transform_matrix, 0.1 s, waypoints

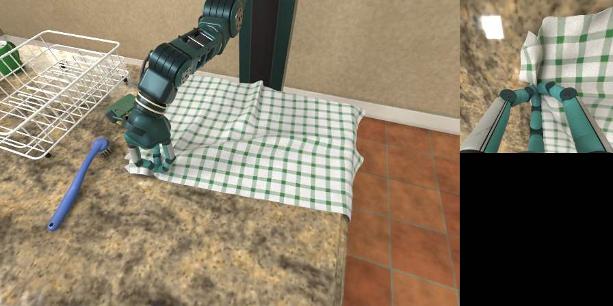R 742 -48 26, 17 -1 -98, -85 50 -16, 0, tips 0 -3 152, 9 5 152, -9 5 153. Camera 988 247 498, -57 -24 -79, -34 94 -4
matrix: -0.493 -0.853 0.172 0.742 -0.867 0.498 -0.014 -0.048 -0.074 -0.156 -0.985 0.026; gripper: 0.000; thumb: 0.000 -0.003 0.152; index: 0.009 0.005 0.152; middle: -0.009 0.005 0.153

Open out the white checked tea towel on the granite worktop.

matrix: -0.493 -0.853 0.174 0.741 -0.867 0.498 -0.014 -0.048 -0.074 -0.158 -0.985 0.026; gripper: 0.040; thumb: 0.000 0.024 0.131; index: -0.026 -0.014 0.121; middle: 0.027 -0.015 0.120
